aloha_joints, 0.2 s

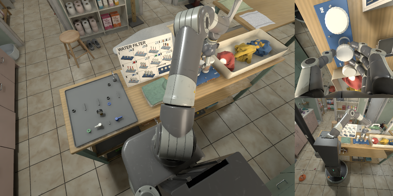R joints 33 57 -34 72 14 71 -74, 476 -534 164, 1 0 -100, 96 -28 1, 53, tips 0 -36 176, 30 27 177, 0 40 179, -30 28 176. Torso joints 901. Base. Head -26 60. Camera 0 127 894, 45 -22 -87, -44 -90 0
[0.569, 1.001, -0.598, 1.262, 0.246, 1.231, -1.293, 0.35, 0.000, -0.036, 0.176, 0.030, 0.027, 0.177, 0.000, 0.040, 0.179, -0.030, 0.028, 0.176, 0.901, 0.000, 0.000, 0.000, -0.454, 1.046]

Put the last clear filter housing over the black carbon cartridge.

[0.511, 1.037, -0.708, 1.265, 0.341, 1.268, -0.864, 0.25, 0.000, -0.025, 0.174, 0.030, 0.027, 0.177, 0.000, 0.026, 0.176, -0.030, 0.027, 0.176, 0.901, 0.000, 0.000, 0.000, -0.453, 1.046]
